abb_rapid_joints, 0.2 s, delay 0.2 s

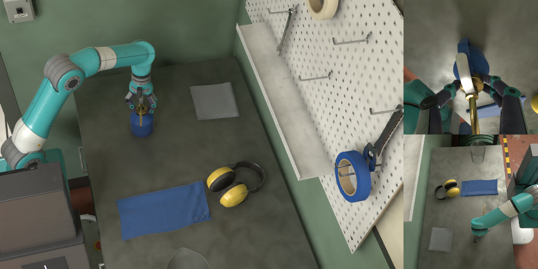R joints 66 30 85 -33 86 22, 193 -376 109, -17 6 -98, -35 -94 0, 31, tips 0 -22 121, 10 23 123, -10 23 123. Torso joints 509. Camera -935 -190 1629, 53 -19 -82, -26 -96 6
MoveAbsJ [66.4,29.6,85.4,-32.7,86.1,21.9], vmax, fine, tool0;
g_MoveTo 31.2;
Set_thumb [0.0,-22.5,121.4];
Set_index [9.7,22.8,122.8];
Set_middle [-9.7,23.4,122.7];
Set_torso [509.4];

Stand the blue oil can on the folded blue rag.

MoveAbsJ [68.6,26.3,81.7,-36.2,94.8,15.3], vmax, fine, tool0;
g_MoveTo 16.2;
Set_thumb [0.0,4.1,109.6];
Set_index [9.7,1.2,115.9];
Set_middle [-9.7,1.7,115.7];
